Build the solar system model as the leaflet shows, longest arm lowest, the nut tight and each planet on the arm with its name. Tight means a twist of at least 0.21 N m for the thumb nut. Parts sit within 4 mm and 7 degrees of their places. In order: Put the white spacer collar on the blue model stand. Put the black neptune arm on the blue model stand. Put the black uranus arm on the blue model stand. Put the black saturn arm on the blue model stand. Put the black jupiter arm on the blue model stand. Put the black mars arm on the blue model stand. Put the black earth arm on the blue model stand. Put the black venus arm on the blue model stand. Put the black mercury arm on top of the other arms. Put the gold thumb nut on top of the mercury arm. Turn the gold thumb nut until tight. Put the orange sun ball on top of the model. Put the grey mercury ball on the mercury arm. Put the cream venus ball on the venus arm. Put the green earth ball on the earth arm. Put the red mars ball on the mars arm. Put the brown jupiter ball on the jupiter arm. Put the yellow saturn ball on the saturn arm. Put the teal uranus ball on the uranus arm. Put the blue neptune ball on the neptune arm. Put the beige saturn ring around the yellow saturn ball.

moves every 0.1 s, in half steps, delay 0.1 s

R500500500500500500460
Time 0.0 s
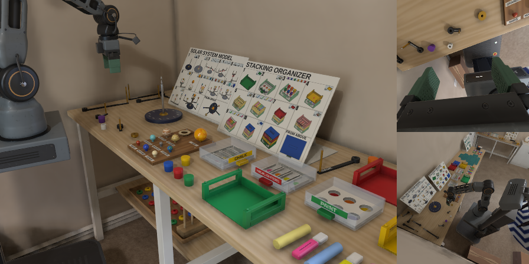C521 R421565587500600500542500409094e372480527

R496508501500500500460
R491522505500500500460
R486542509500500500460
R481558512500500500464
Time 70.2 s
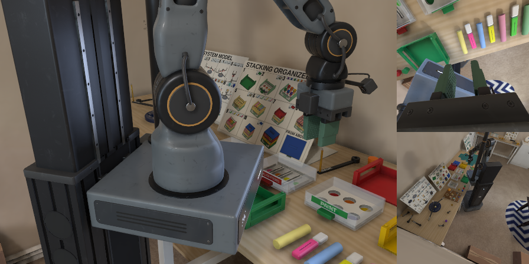C521 R563570417500600500545500411030e502463407

hold
R505504509 B500500500
R510506520
R521510533
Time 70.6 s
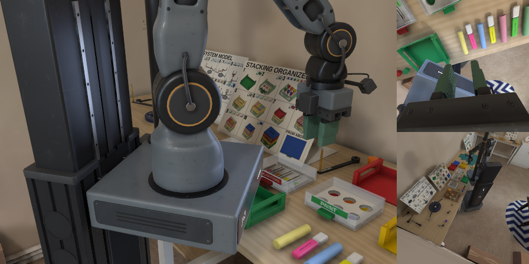C521 R565570419500600500545500411030e503463407

R526512542
R531518553
R538522559
R546526572
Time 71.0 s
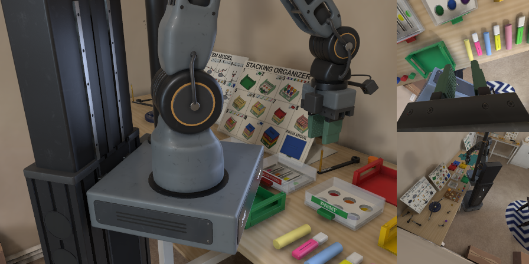C521 R571574429500600499545499411030e513465411

R549528581
R552530584500498500500
R552530584
R552530584
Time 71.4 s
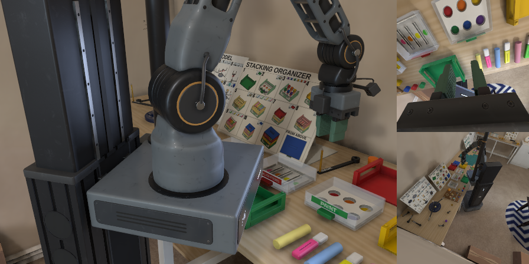C521 R581580446500600499546499411030e527470420

R550528587
R550528585
R552528584502498499500
R553532582
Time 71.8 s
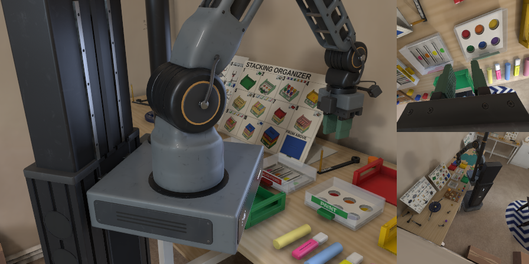C521 R592586464500600499546499411030e539479431

R555532581
R553530582
R551528582
R549530581
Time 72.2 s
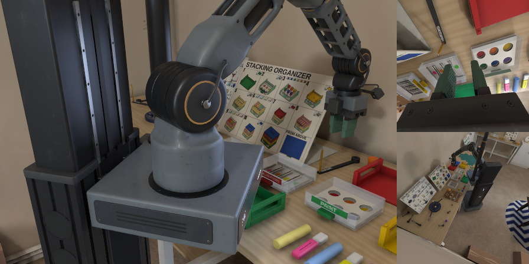C521 R603593481499600499547499412030e548492442

R542536575
R529556560
R515576541
R506584525
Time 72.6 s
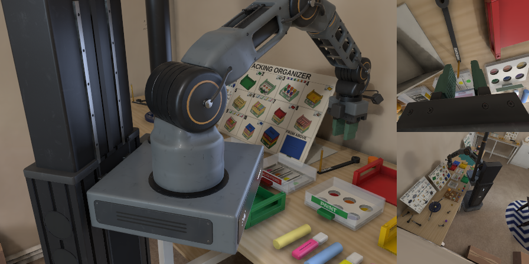C521 R609604494499600499547499412030e553508450

R503580516
R498568515
R494556514
R493542511
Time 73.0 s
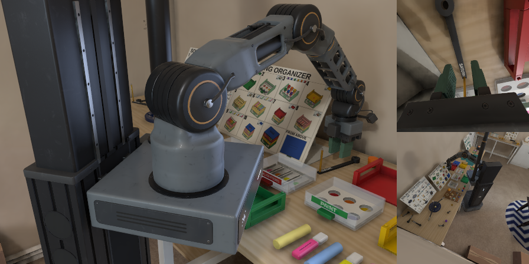C521 R609619498500600499547500412030e556519454

R495530506
R497514503
R501504502
R500500500
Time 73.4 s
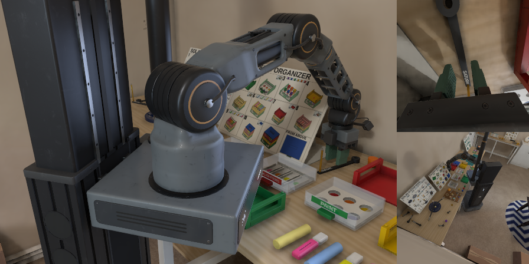C521 R608623499500600500547500412030e556522455

hold
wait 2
R500506500
R500514500
R500520500
